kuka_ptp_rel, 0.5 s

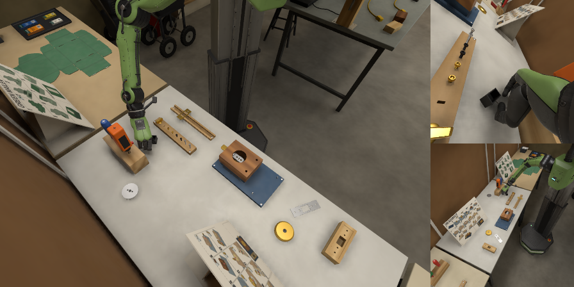R joints -43 55 70 10 51, 211 -570 5, 6 -15 -99, 100 -4 6, 7, tips 18 31 106, 18 63 108, 7 43 74, -10 40 66. Torso joints 889. Base. Camera 790 -511 806, -49 22 -84, 40 91 1

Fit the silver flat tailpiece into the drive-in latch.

PTP_REL {A1 2.84, A2 -2.94, A3 -3.13, A4 1.50, A5 -2.64}
SET_torso({t1 5.3})
